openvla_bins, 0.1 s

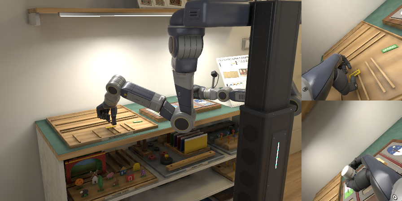R 154 -46 1500, -99 15 4, -1 -28 96, 32, tips 15 22 124, 23 69 125, 6 70 125, -10 42 57, -22 41 53. L -184 109 1314, 1 96 28, 53 23 -82, 12, tips 17 -28 107, 18 -67 108, 6 -43 74, -10 -41 66, -21 -39 59. Base. Camera 1337, -1 -96 -28

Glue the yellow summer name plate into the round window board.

128 128 128 128 128 128 46 128 128 128 128 128 128 128 128 128 128 128 128 128 128 128 128 129 128 128 128 128 33 128 128 128 128 128 128 128 128 128 128 128 128 128 128 128 128 128 128
